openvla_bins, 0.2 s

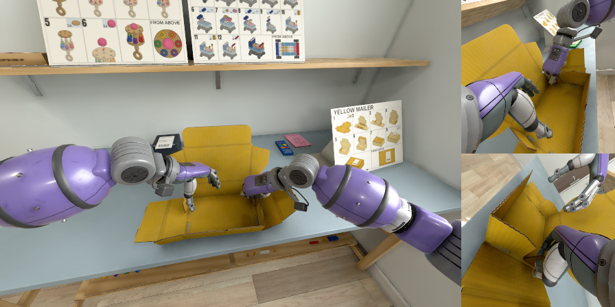R 79 155 548, 3 55 83, -99 -7 8, 0, tips 16 37 106, 20 52 104, 6 46 62, -10 44 55. L -75 121 448, 15 81 56, -62 52 -59, 82, tips 15 2 124, 21 -95 126, 4 -95 125, -12 -96 122. Base. Head -6 35. Camera 479, 0 -81 -58

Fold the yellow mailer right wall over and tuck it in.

128 128 128 128 128 128 0 128 128 128 128 128 128 128 128 128 128 128 128 121 125 122 127 113 106 231 128 130 128 128 126 128 128 126 128 128 126 128 128 128 128 128 128
